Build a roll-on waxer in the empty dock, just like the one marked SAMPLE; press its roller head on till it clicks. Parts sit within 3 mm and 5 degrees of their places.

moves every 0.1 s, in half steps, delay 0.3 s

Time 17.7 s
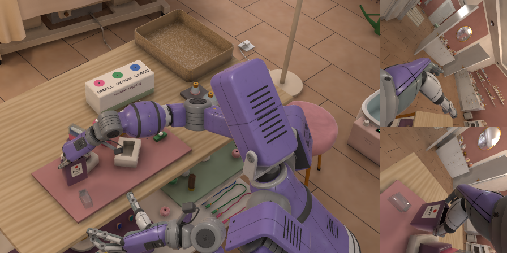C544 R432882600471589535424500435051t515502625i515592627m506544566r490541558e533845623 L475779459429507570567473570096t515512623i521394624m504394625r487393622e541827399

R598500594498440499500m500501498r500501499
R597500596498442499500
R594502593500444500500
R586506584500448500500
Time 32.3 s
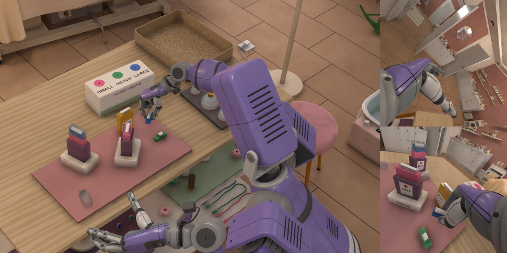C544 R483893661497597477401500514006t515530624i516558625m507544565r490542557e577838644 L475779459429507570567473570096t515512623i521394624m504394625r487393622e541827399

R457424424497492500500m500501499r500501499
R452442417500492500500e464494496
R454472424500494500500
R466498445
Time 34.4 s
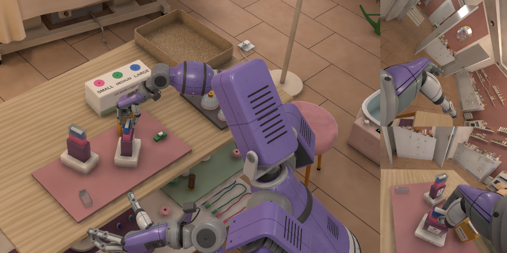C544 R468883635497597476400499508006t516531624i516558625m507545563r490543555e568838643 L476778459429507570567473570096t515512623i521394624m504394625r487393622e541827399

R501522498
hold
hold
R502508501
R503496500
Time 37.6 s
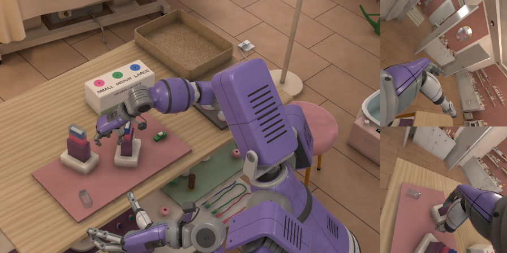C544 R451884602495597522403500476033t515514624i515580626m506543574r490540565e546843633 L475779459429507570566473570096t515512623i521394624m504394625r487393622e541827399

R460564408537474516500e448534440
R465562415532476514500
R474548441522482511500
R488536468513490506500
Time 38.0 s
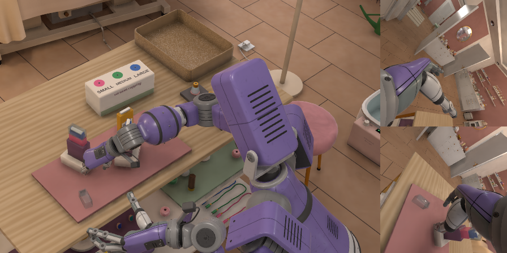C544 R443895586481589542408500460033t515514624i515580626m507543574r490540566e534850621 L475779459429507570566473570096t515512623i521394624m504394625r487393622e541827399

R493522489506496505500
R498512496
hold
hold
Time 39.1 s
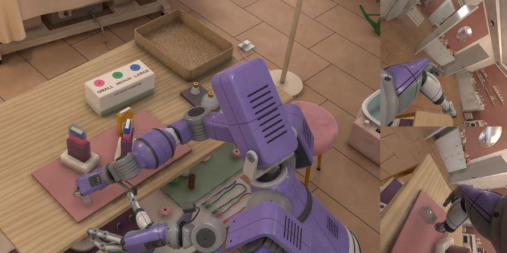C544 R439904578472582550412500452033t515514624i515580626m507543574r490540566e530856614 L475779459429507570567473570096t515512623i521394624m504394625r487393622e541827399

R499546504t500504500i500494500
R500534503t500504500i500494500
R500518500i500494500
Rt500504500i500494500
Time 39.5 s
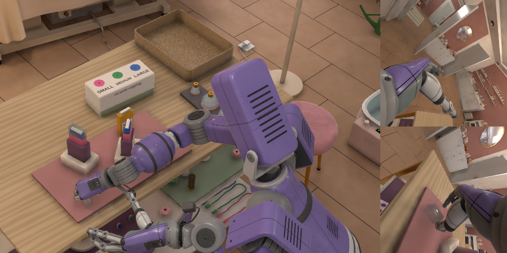C544 R438914579472582550413501451027t515517624i515576626m506543574r490540566e531859612 L475779459429507570567473570096t515512623i521394624m504394625r487393622e541827399

Rt500504500i500494500
Ri500494500
Rt500504500i500494500
Rt499504500i500493500
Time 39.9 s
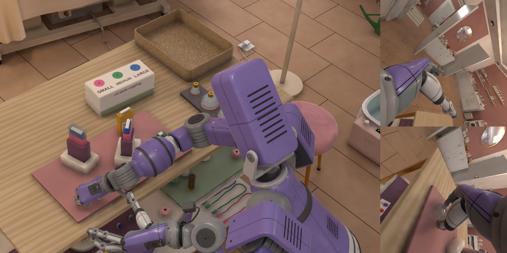C544 R438916579472582550413500451019t515522624i515569626m506543574r490540566e531861611 L475779459429507570567473570096t515512623i521394624m504394625r487393622e541827399

Rt500501500i500498499
Rt500506499i501492498m501500499r500500499
Rt501513497i502487496m501500497r500500497
Rt502518495i503483494
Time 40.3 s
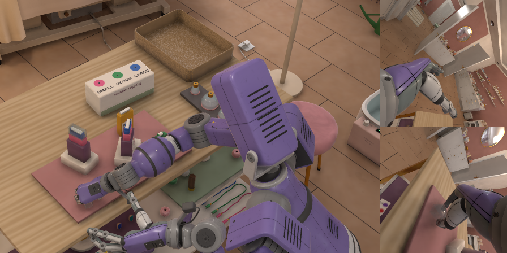C544 R438916579472582550413500451014t515524625i515564626m506543574r490540566e531861611 L475779459429507570567473570096t515512623i521394624m504394625r487393622e541827399

R500496500m500500497r500500497
R502476501t502519495i503482494m500500497r500500497
R503452505500502500500i502482494m500500497e497476519
R512426523499508502500m500500497r500500497e504464532
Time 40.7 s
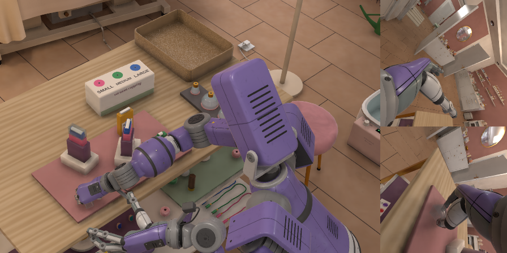C544 R438916579472582550413500451013t515525624i516562626m507543572r490540563e531860611 L475779459429507570567473570096t515512623i521394624m504394625r487393622e541827399

R522412545500516500500e513460543
R535412567500524500500m500500497r500501497e524462549
R543422582498528499500e531464550
R547426587500530500500m500500497r500501498e535464548
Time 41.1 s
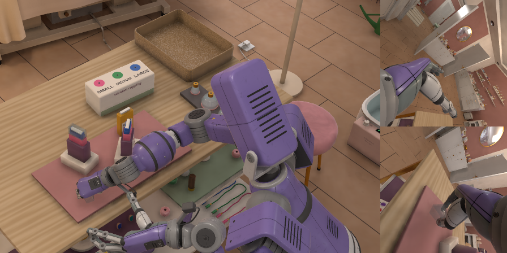C544 R440905582473582551411499454012t515525624i516562626m507544568r490540560e532854617 L475778459429507570567473570096t515512623i521394624m504394625r487393622e541827399

R545424591500532500500
R547426590501532498500
R545424591500532497500m500501498r500501499
R547426593500532497500
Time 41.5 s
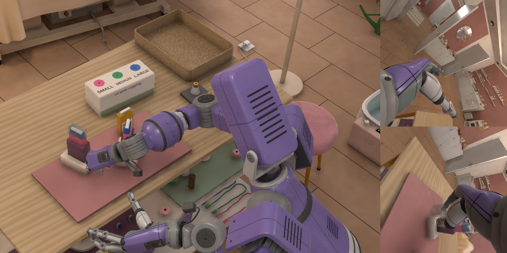C544 R450887601485582556403499475013t515525624i516562626m507544564r490542557e540847627 L475779459429507570567473570096t515512623i521394624m504394625r487393622e541827399

R549434594501530498500
R549450594500528500500e548466533
R547472587500522500500e551472530
R535498567500514500500
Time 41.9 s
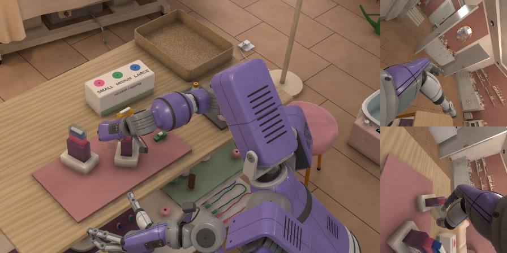C544 R459873618496582557400500494013t515525624i516562626m507545563r490543556e548840635 L475779459429507570567473570096t515512623i521394624m504394625r487393622e541827399

R518518534501506498500
R507518514
R502510504
R502504501500502500500
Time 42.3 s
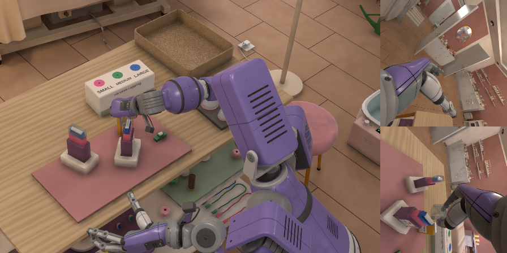C544 R468870634504582557400500507013t515525624i516562626m507545562r490543556e556837639 L475779459429507570567473570096t515512623i521394624m504394625r487393622e541827399

hold
hold
hold
R500508500502498501500
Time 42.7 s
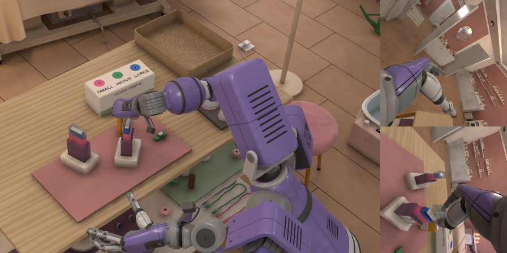C544 R468871634505582557400500508013t515525624i516562626m507545562r490543556e556837639 L475779459429507570567473570096t515512623i521394624m504394625r487393622e541827399

R500516500
R500524500
R500526500
R500528500
R500528500
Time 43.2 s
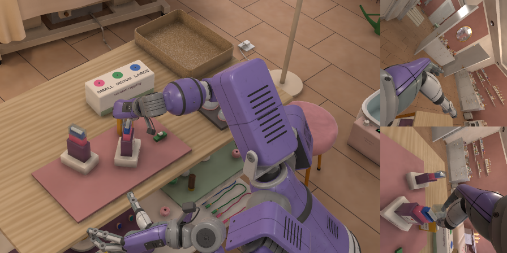C544 R468873634504581558400500507013t515525624i516562626m507545562r490543556e557838639 L475779459429507570567473570096t515512623i521394624m504394625r487393622e541827399

R500528500
R500524500
hold
R501504498
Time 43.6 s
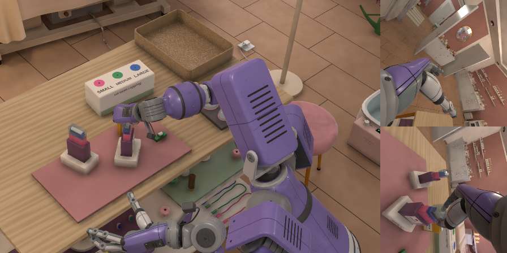C544 R468880634504581558400500507013t515525624i516562626m507545562r490543556e557840639 L475779459429507570567473570096t515512623i521394624m504394625r487393622e541827399

hold
hold
R500502500t503514497i502487496
R500500500t501505499i501495499
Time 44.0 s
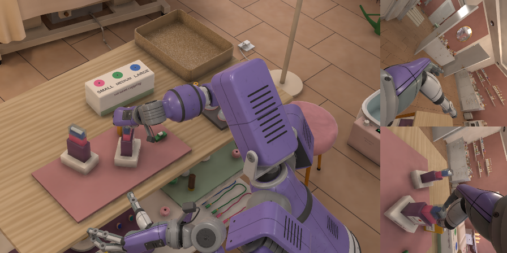C544 R468881634504581558400499507013t515525624i515562626m507545562r490543556e557841639 L475778459429507570567473570096t515512623i521394624m504394625r487393622e541827399

R500498500t500499500i500501500
R500494500t500499500i500501500
R501478498t500498500i500501500
R503460500t500501500i500499500
R512442508t500498500i500502500
R524430521i500503500m500500502r500499502
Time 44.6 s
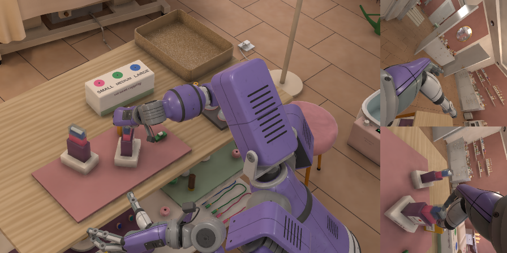C544 R468880634504581558400500507016t515523624i515564626m507545562r490543556e557840639 L475779459429507570567473570096t515512623i521394624m504394625r487393622e541827399

R541442538t500493500i500510499m500499505r500498504
R549464550t500499500i500504499m500499506r500499505
R542482544t500495500i499506500m500500506r500499506
R528488529t500491500i499509500m499500506r500499505
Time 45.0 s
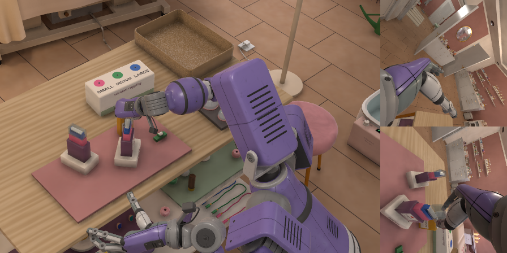C544 R471868637504581558400499507019t515522624i515567626m507545564r490542557e562835642 L475779459429507570567473570096t515512623i521394624m504394625r487393622e541827399

R514494515t500485500i500514500m499500505r500499504
R505498507t500483500i500517500
Rt500484500i500516500
Rt500491500i500510500r500500501
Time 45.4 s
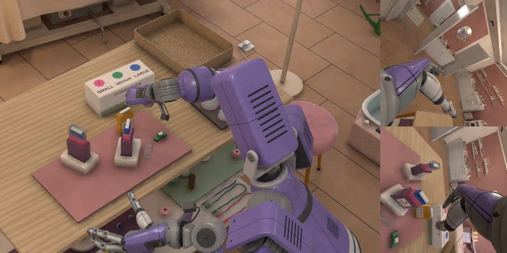C544 R479864645504581558400500507036t515511625i515580626m506544573r490540564e571831644 L475779459429507570567473570096t515512623i521394624m504394625r487393622e541827399

R500500500t500498500
hold
R500500500500502500500m500500501
R500498500493508502500
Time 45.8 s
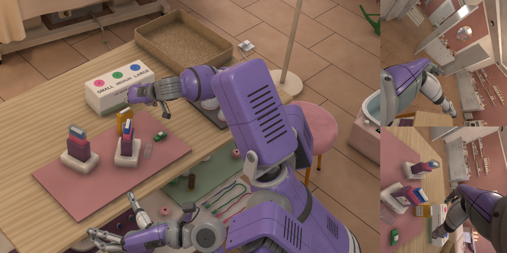C544 R480864645504581558400500507058t515497625i515596626m506544574r490540566e571831644 L475779459429507570567473570096t515512623i521394624m504394625r487393622e541827399

R503500500485518503500
R506512500472532505500e488496498
R508528499464544509500
R512538502457550513500
R514544502456554518500
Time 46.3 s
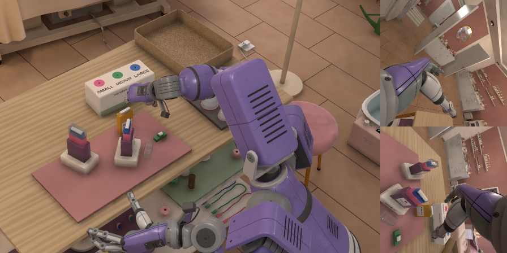C544 R480865644509587548402499520057t515498625i515596626m506544575r490540566e569831644 L475779459429507570567473570096t515512623i521394624m504394625r487393622e541827399

R514544502458554522500
R516544500462554526500
R517544499464554530500
R518544497466554534500
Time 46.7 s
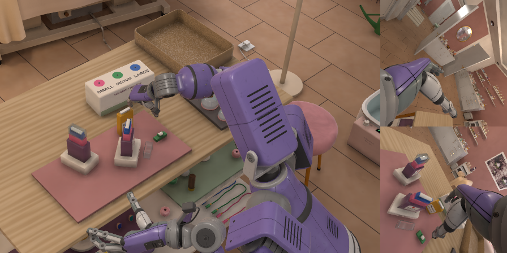C544 R483874643510598516416499554057t515498625i515596626m506544575r490540566e571832644 L475779459429507570567473570096t515512623i521394624m504394625r487393622e541827399

R518546497470554538500
R520546496473554540500
R521546494478554541500
R519546493481552544500t500499500i500502500
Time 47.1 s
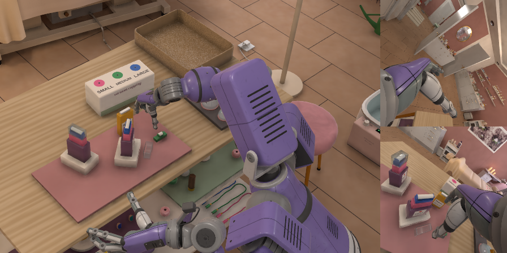C544 R485882642491599494439499579057t515498625i515596626m506544575r490540566e579832645 L475779459429507570567473570096t515512623i521394624m504394625r487393622e541827399

R519548490485554545500
R519548490489554546500
R518550489494552544500
R515546489497546540500e478546492
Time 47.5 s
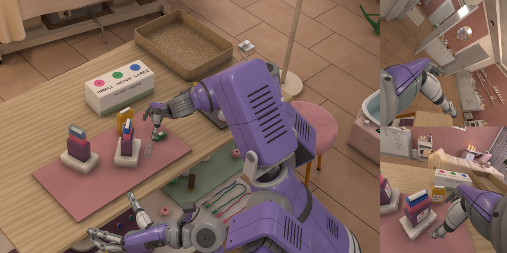C544 R488891641459590489473499596058t515497625i515597626m506544575r490540566e585832645 L475779459429507570567473570096t515512623i521394624m504394625r487393622e541827399

R509542492499532528500
R504536495501518517500
R503524500
R500512500
